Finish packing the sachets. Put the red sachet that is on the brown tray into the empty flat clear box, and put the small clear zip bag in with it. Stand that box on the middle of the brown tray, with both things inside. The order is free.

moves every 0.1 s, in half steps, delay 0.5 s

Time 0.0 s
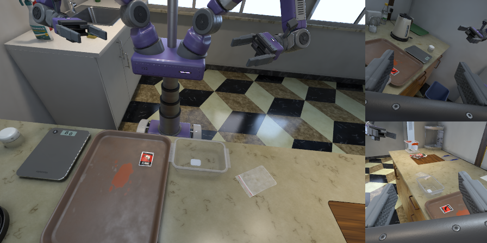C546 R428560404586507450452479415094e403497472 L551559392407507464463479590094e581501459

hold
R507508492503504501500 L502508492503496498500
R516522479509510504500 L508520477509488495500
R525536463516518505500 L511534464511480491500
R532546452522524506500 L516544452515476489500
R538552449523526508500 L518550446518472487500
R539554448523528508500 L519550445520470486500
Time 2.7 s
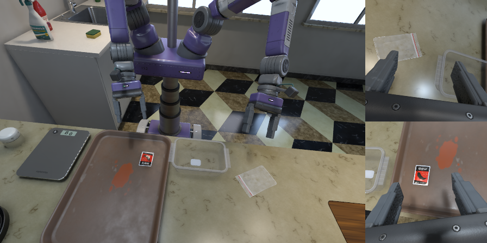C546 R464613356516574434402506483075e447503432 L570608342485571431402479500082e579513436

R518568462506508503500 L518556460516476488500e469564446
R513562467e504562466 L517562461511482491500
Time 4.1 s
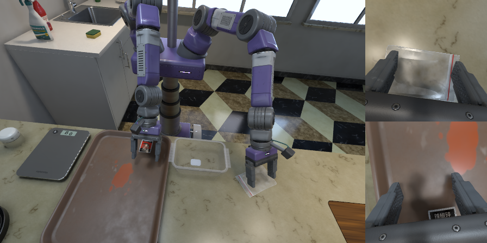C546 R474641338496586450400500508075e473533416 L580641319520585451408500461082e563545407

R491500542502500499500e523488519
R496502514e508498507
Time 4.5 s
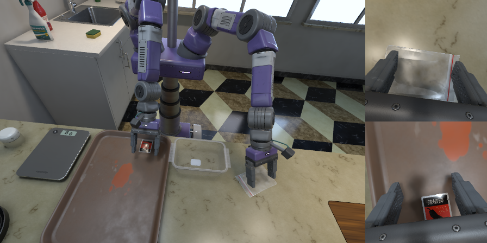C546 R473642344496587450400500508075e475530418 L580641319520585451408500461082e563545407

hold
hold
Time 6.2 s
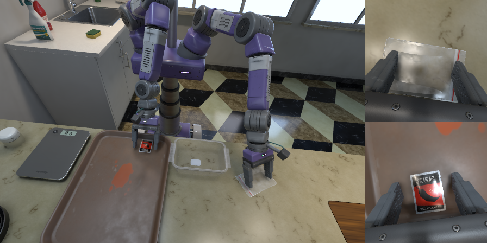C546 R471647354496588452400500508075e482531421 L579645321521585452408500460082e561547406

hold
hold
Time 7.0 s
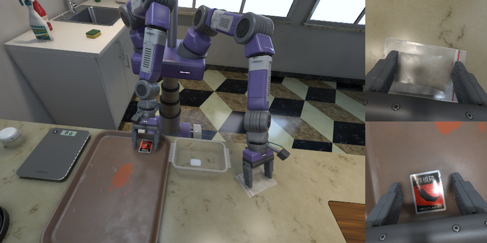C546 R472647354496588452400500508075e482531421 L580646321521585452408500460082e561547406

L499514503503500501490
L499512503501500502490
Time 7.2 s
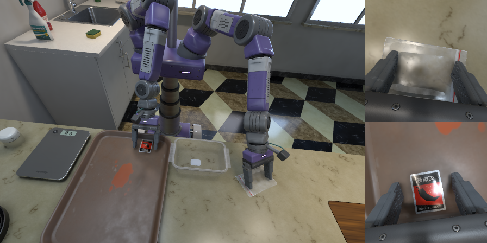C546 R471646354496588452400500508075e482531421 L580646321521585451408500460082e561548406

L499512503501500502490
hold
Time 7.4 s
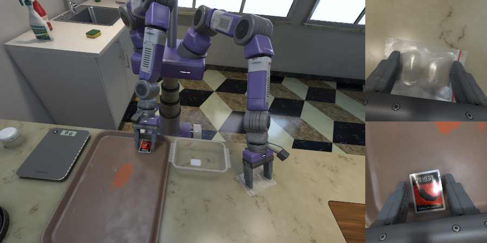C546 R471647354496588452400500508048e482531421 L580646321521585451408500460070e561548406

L499512503501500502490
L499512503501500502490
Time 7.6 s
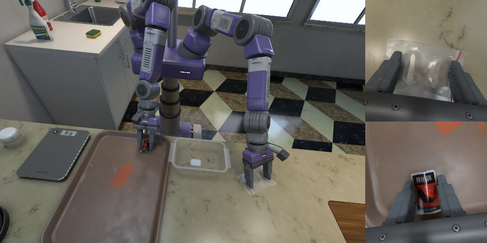C546 R471647354496588452400499508035e482531421 L580646321521585452408500460072e561548406

L499512503503500501490
hold
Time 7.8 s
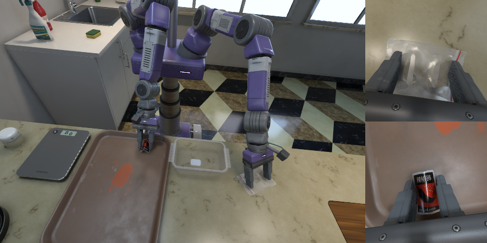C546 R471647354496588452400500508032e482531421 L580646321521585451408500460068e561548406

L499512503501500502490
L499512503500500500490
L499512503502500499490
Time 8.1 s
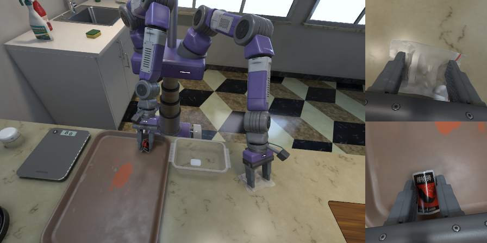C546 R471647354496588452400500508033e482531421 L580646321521585451408500460062e561548406

hold
L502512503501500502490
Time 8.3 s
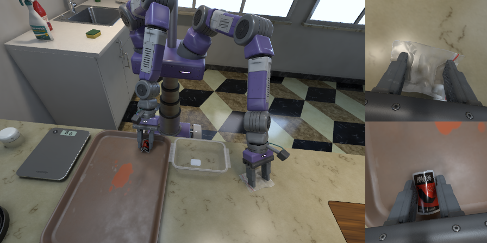C546 R471647354496588452400500508033e482531421 L580646321521585451408500460052e562548406

L502512503501500502490
L499514503503500501490
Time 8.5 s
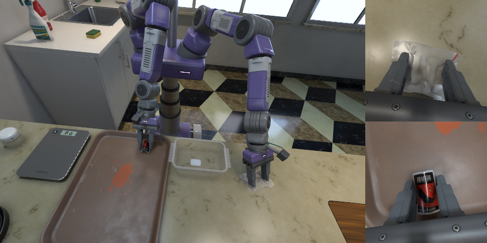C546 R471647354496588452400500508033e482531421 L580646321521585451408500460052e562548406

L499514503503498501490
L499512503503500501490
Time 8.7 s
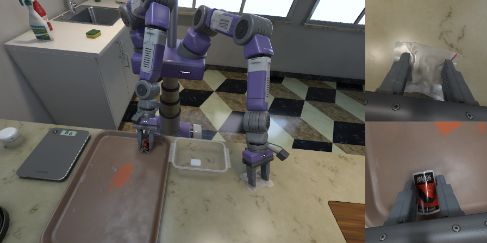C546 R471647354496588452400500508033e482531421 L580646321521584451408500460043e561548406

L499512503503500501490
L501512502503500501493
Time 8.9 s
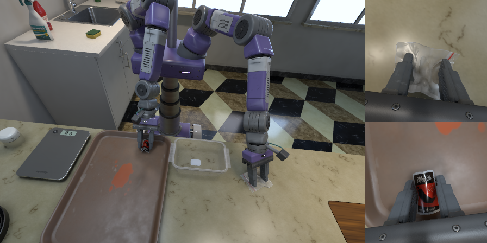C546 R471647354496588452400500508033e482531421 L580646321521584451408500460034e561548406

L499512503500500500494
hold
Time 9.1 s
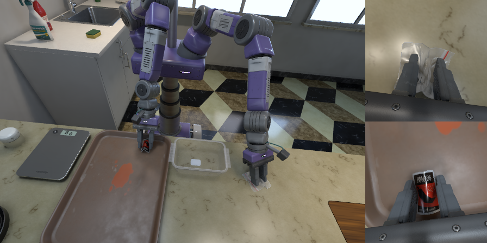C546 R471647354496588452400500508033e482531421 L580646321521585451408500460024e561548406

L499512503503500501495
hold
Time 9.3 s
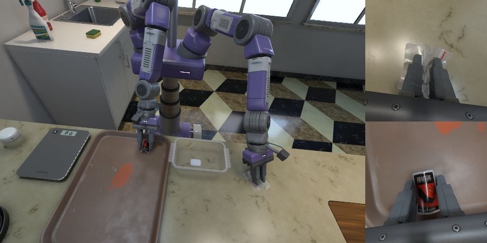C546 R471647354496588452400500508033e482531421 L580646321521585451408500460015e561548406

R500498500
R500490500 L500502504
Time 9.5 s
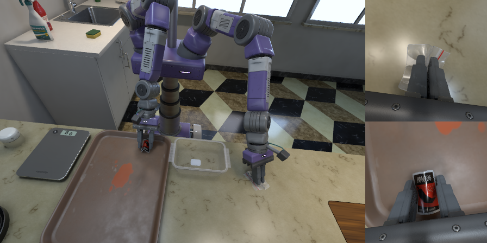C546 R471647354496588452400500508033e482531421 L580646321521585451408500460006e562548406

R500476500 L500486504
R502456499 L500460500
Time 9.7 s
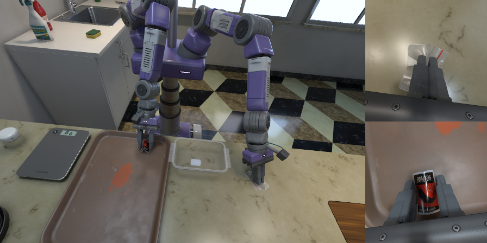C546 R471647354496588452400500508033e482531421 L580646321521584451408500460004e561548406

R500438500 L499438498
R498430501 L500430500
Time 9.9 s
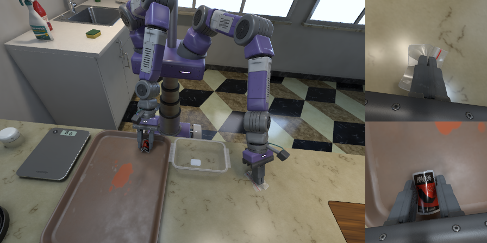C546 R471647354496588452400500508033e482531421 L580646321521585451408500460002e562548406

R500434500 L500432500
R502448499 L500448500
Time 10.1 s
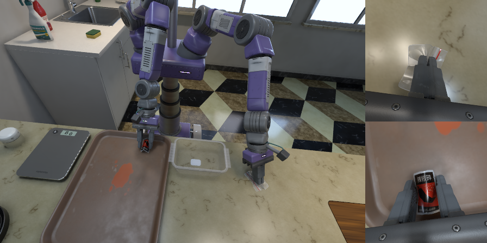C546 R471646354496588452400500508033e482530421 L580646321521585452408500460002e562548406

R500466500 L500466500
R500484500 L500484500
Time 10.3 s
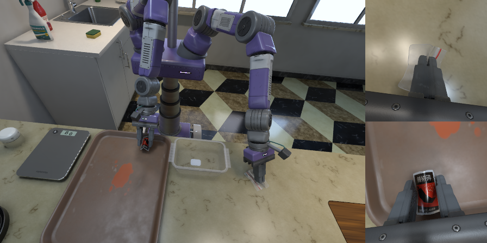C546 R472641354496588452400499508033e480527423 L580643321521585452408500460002e562545407

R500496500 L499494498
hold
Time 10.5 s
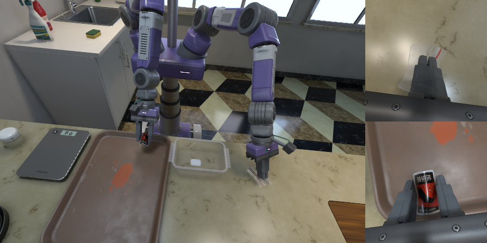C546 R471634354496588452400500508033e476520425 L580635321521585452408500460002e564540409

hold
R477494488502500499500 L477492508502508499500
